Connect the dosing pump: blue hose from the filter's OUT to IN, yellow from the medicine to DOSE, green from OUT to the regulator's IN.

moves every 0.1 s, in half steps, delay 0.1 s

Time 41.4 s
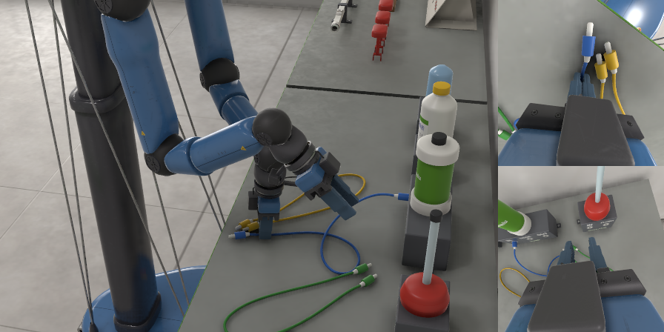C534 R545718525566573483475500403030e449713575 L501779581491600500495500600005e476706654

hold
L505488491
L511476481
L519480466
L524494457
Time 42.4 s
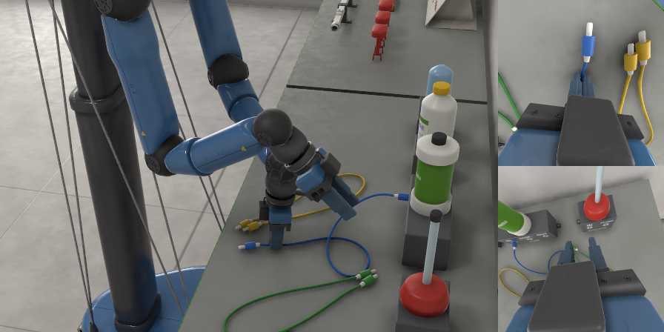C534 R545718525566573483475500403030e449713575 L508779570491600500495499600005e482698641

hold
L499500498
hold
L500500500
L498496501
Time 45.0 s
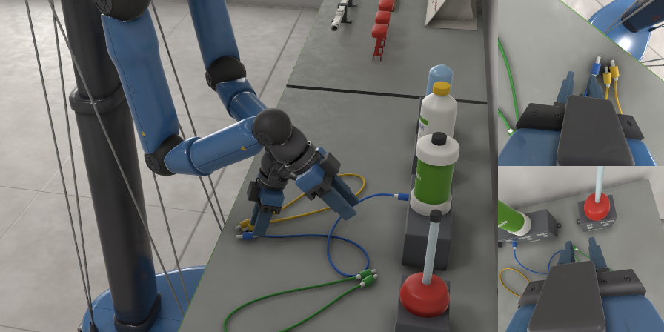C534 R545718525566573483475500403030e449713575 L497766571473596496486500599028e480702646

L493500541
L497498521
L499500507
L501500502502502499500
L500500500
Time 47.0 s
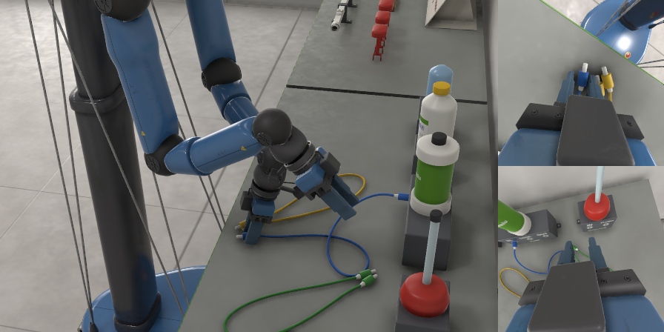C534 R545718525566573483475500403030e449713575 L492778579472596497490500600022e477705652

L499504498
hold
L499492498
L500474500
L504452505
L510438511
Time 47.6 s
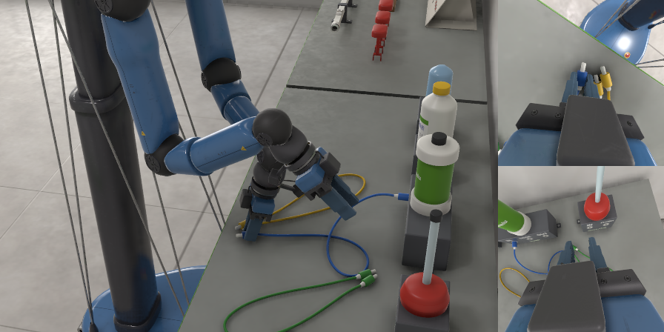C534 R545718525566573483475500403030e449713575 L492776579472596497490500600016e477706653

L511440515
L511454513
L508472507
L504488503
hold
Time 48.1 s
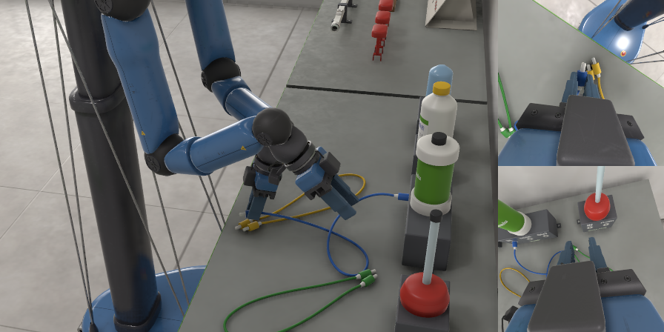C534 R545717525566573483475500403030e449713575 L494763582472596497490500600016e477707656

hold
hold
L503498510500488500500
L504498522500478500500
L504498531500472500500
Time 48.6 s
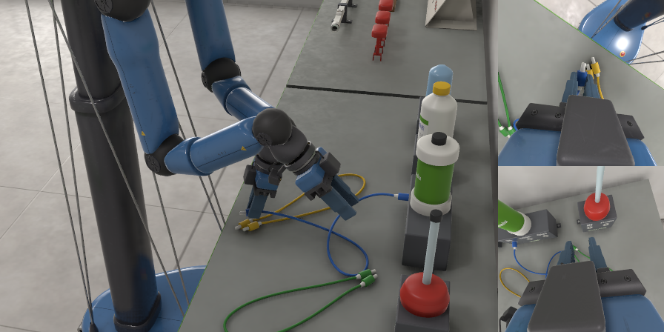C534 R545718525566573483475500403030e449713575 L495762583472596496487500599016e476707657

L504500536500466500500
L505500538500464500500
L505498538500464500500
L507498539502464499500
L507500539502464499500
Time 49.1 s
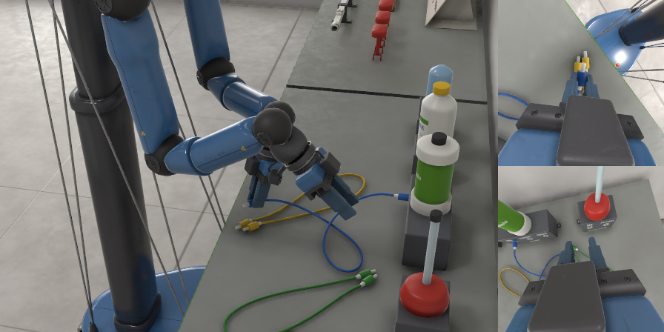C534 R545718525566573483475500403030e449713575 L496762592475596487456500590016e472712669

L506500537500464500500
L506498537500464500500
L505498538500464500500
L505500538500464500500
L506498537500464500500
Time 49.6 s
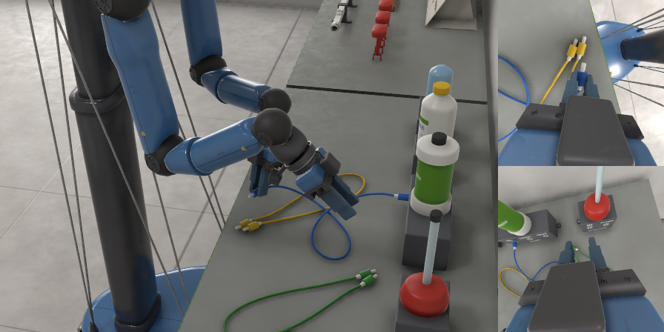C534 R545718525566573483475500403030e449713575 L498762603481596480428500569016e466714681

L507498539500462500500
L507498539500462500500
L506498537502464499500
L508498536502464499500
L508498536500464500500
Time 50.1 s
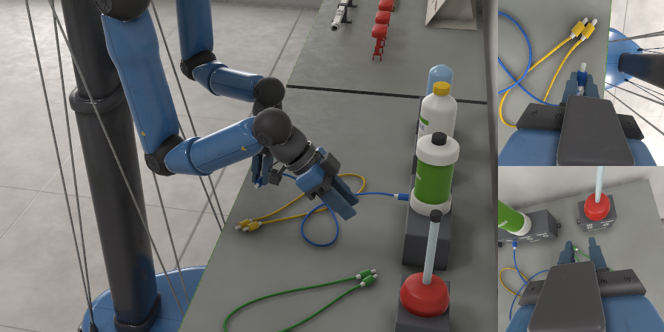C534 R545718525566573483475500403030e449713575 L500761613489596475408500540016e459715692

L510498535500464500500
L512498534500464500500
L516500530500464500500
L522500527500464500500
L525498524500464500500
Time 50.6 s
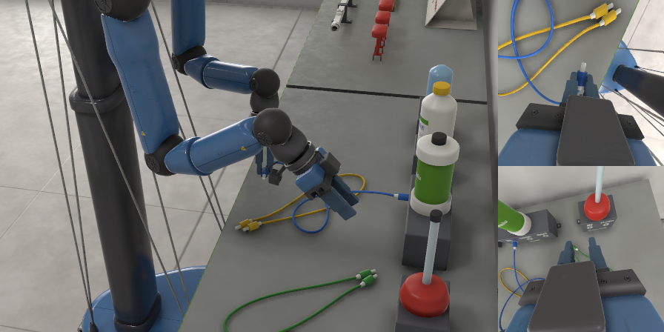C534 R545718525566573483475500403030e449713575 L503761622498596472400500506016e452714699

L526500523502464499500
L530500521502464499500
L533500518500464500500
L535500517500462500500
L535500517500462500500
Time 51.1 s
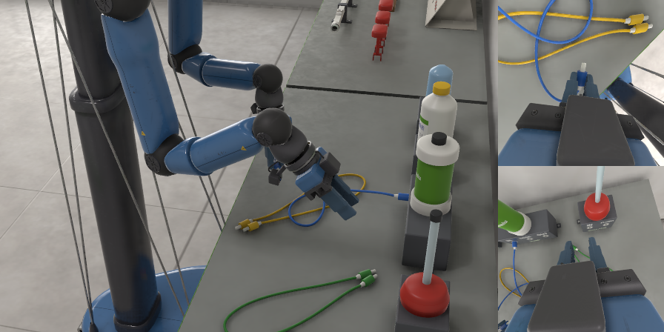C534 R545718525566573483475500403030e449713575 L511761628508596473404500471016e450713700

L534500515500464500500
L536500514502464499500
L536500516502464499500
L535500517500464500500
L535498517500464500500
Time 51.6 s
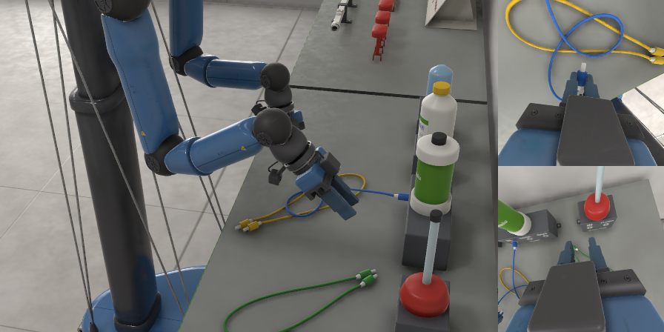C534 R545718525566573483475500403030e449713575 L521761633516596478420500440016e451714697

L537498518500464500500
L536500516500464500500
L535500517502462499500
L538498519502464499500
L545498525500464500500
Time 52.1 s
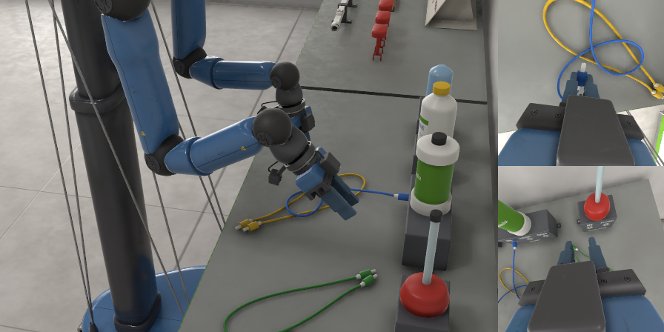C534 R545718525566573483475500403030e449713575 L531761638523596485446499416016e454714694

L561500540500466500500
L576498552502470499500
L582498561502478499500
L582498565500488500500
L583498567501496502500
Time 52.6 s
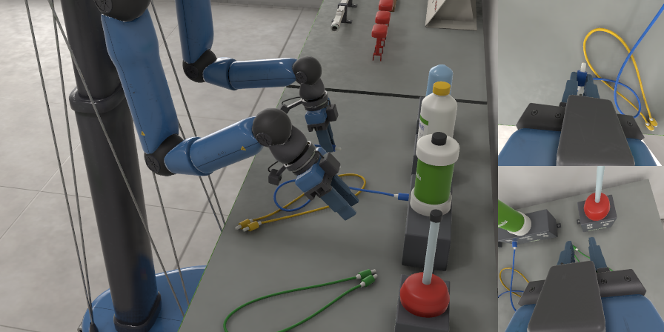C534 R545718525566573483475500403030e449713575 L551761652526596492474499403016e465715687

L581498568
L581498568
L581496568
L581494568503500501500
L580496566
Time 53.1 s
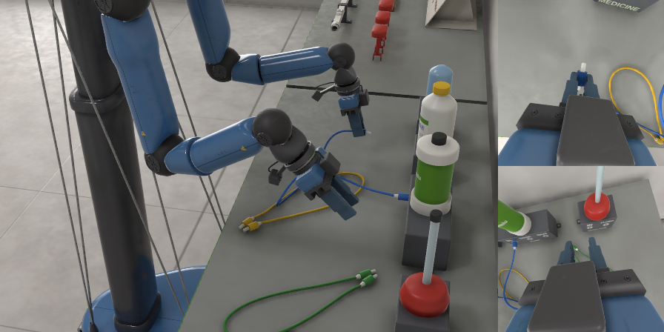C534 R545718525566573483475500403030e449713575 L572760669525597492475499403016e479713686

L581500563
L581508559
L568526541
L553540519
L531532505
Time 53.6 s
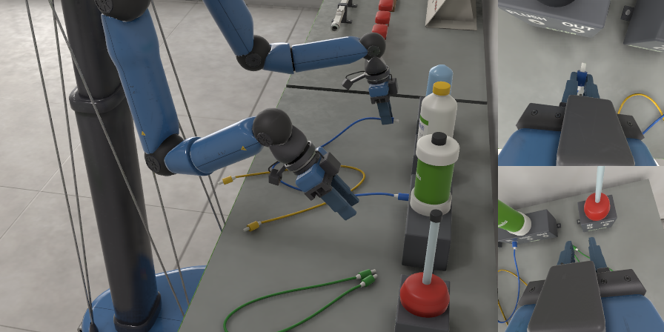C534 R545718525566573483475500403030e449713575 L593763685524597493475499403016e499706689

L511514499
L499504498500500500500
hold
L499500498
hold
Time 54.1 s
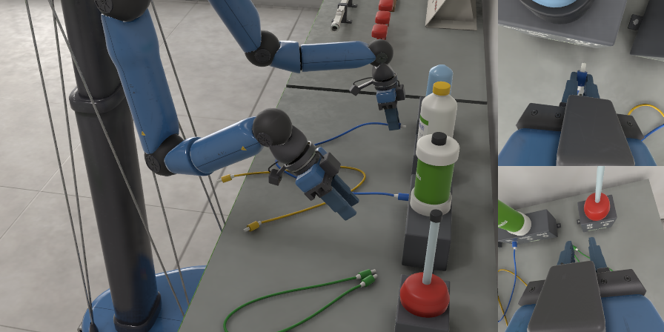C534 R545718525566573483475500403030e449713575 L598767685524597493475500403016e503704689

hold
hold
hold
L512500503
L526502503500498500500
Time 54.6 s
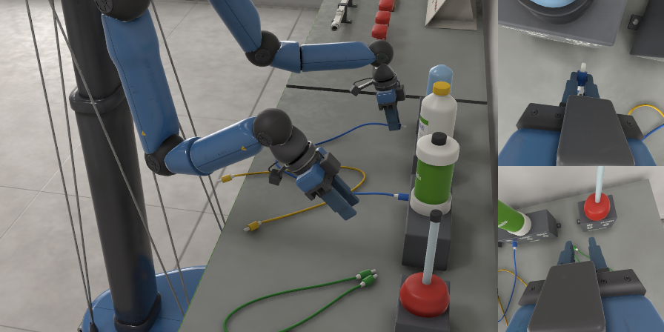C534 R545718525566573483475500403030e449713575 L598768685524597493475500403016e504704689

L532500502
L529500500
L523500498
L520500495
L520498495
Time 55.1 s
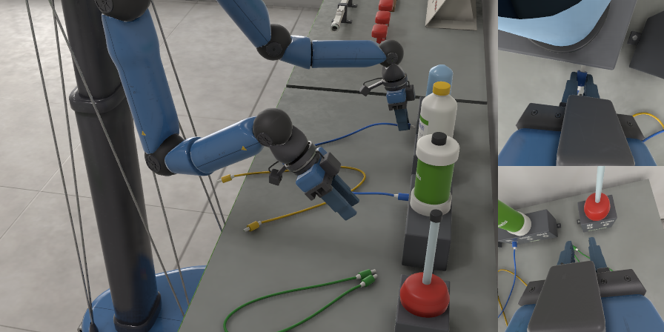C534 R545718525566573483475500403030e449713575 L605768686524597493476499403016e512699689

L526498494
L530500493
L528500493
L523500493
L518500496500500496500
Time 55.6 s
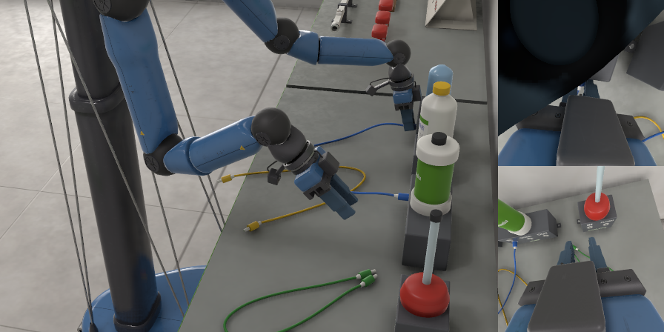C534 R545717525566573483475500403030e449713575 L609768685522597494476499403016e517695689

L512502497
L506502499
L500502500
L497502499
L497500499
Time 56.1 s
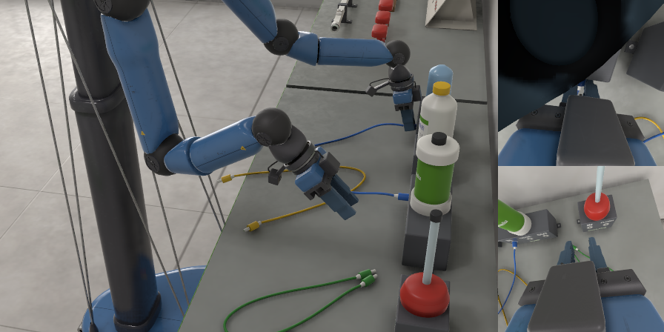C534 R545718525566573483475500403030e449713575 L609768685524597494476500403016e516696689

hold
hold
L497500499500500500515
L497500499500500500514
hold
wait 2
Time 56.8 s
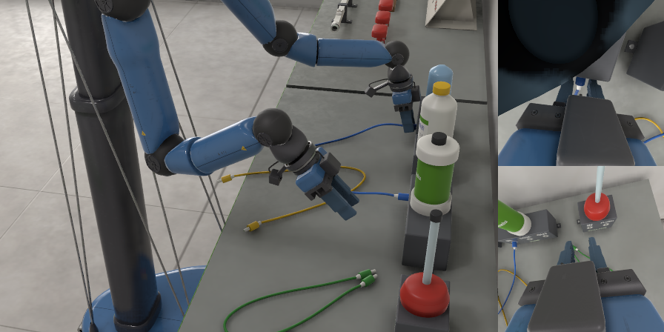C534 R545718525566573483475500403030e449713575 L608768685524597494476500403031e515697688

hold
L496486502
L490460503
L478446504500508500500
L463448502500518500500
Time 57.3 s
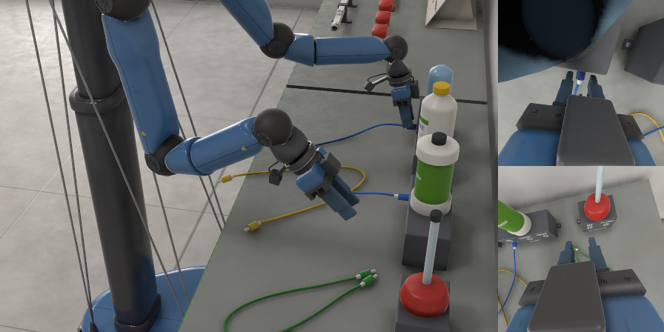C534 R545718525566573483475500403030e449713575 L607762685525597494475500403030e513698689

L453462500501528502503
L449478500503534501500
L448488498503536501500
L449492496503536501495
L449492496503536501500
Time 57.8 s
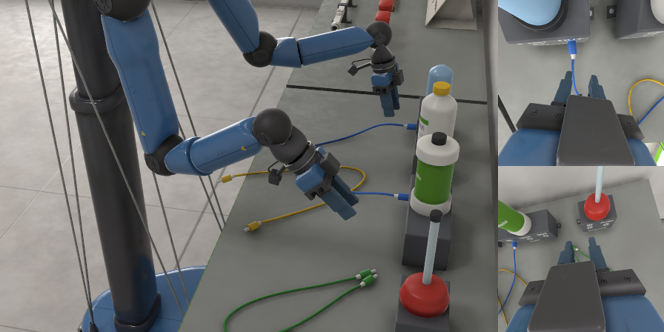C534 R545718525566573483475500403030e449713575 L594755685522597489449502414033e502705690

L449492496503536501500
L450490497503536501505
L450490497502536499500
L450490497502536499500
L449490496503536501500
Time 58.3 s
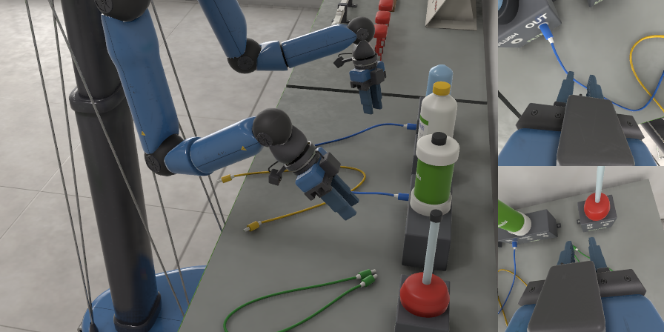C534 R545718525566573483475500403030e449713575 L579752683517597484422504437028e491709690

L449492496503536501500
L452492496502536499500
L452490496502536499500
L450490497500536500500
L448492498500536500500
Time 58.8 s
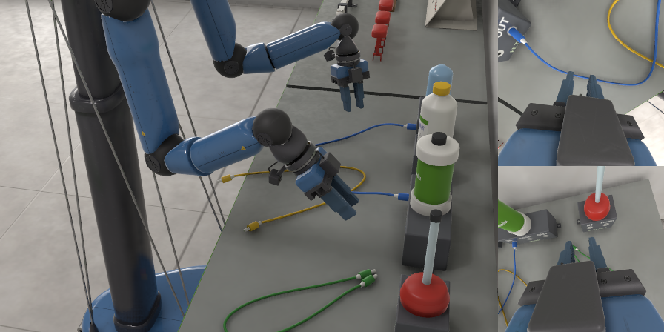C534 R545718525566573483475500403030e449713575 L566749682512597481405506468028e482712690

L448494498502536499500
L450496497504536500500
L450498497504536500500
L450500497503536501500
L450502497503536501500
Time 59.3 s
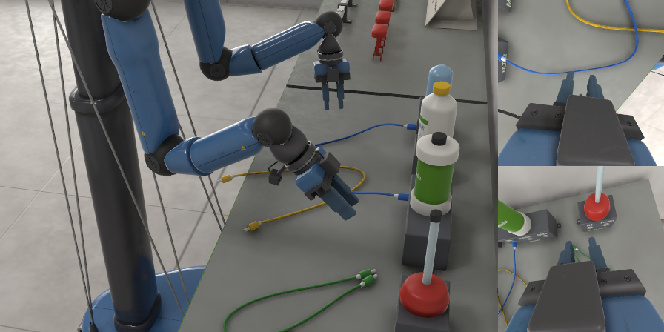C534 R545718525566573483475500403030e449713575 L551748681506598481400506502028e472714689

L448504498504536500500
L448508498504536500500
L448512498504536500500
L446514499506534499500
L446514499506534499500
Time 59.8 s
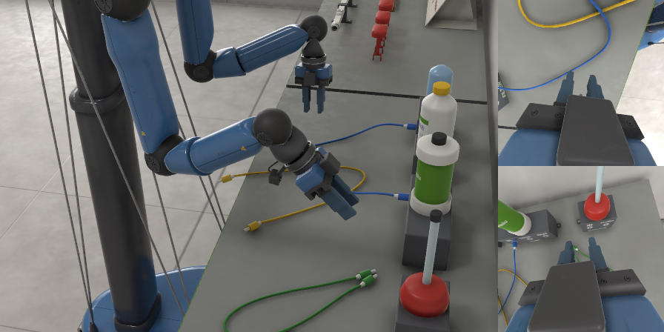C534 R545718525566573483475500403030e449713575 L537750681500599484407506537028e462715689

L448516498506536499500
L448518498508536498500
L448518498507534497500
L448518498505534497500
L448518498505536497500
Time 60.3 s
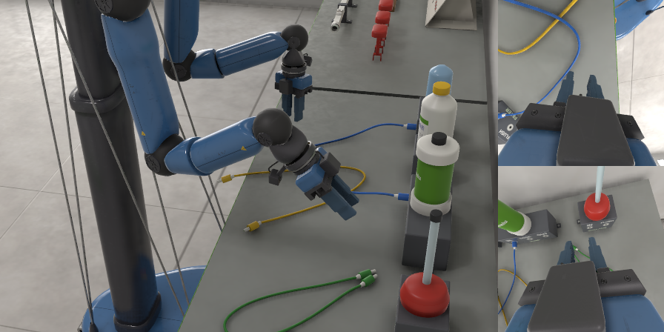C534 R545718525566573483475500403030e449713575 L522755680498600491425504566028e447714689

L448518498507536497500
L448516498506534495500
L446516499505534496500
L446518499505534496500
L448518498504536494500
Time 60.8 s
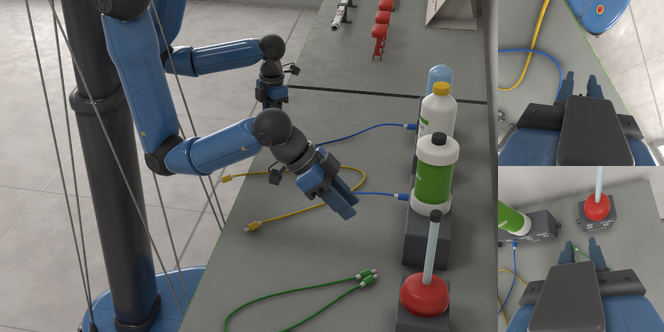C534 R545718525566573483475500403030e449713575 L508760680499600498452502587028e431710693

L448516498504536494500
L448516498504534494500
L448518498504534494500
L453516498502532495500
L463512498502524495500
